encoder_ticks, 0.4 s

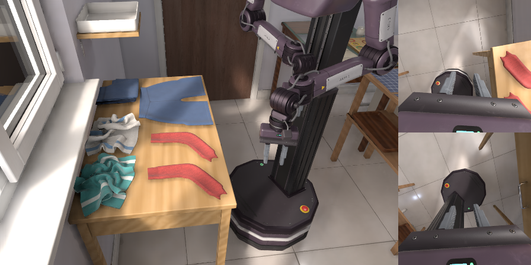R joints -1 10 -87 97 8 -86 25, 98 97 895, 0 0 -100, 81 -59 0, 40. L joints -25 7 -4 108 19 -77 43, 335 277 898, 10 14 -99, 81 -59 0, 40. Torso joints 945. Base. Camera 873 770 1577, -36 -68 -64, -88 47 0
2038,2167,1059,3150,2144,1067,2327,40,1762,2130,1998,3281,2261,1169,2534,40,945,0,0,2048

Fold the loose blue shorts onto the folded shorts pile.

2037,2166,1061,3149,2143,1067,2326,40,1764,2130,1999,3279,2260,1168,2534,40,945,7,3,2019
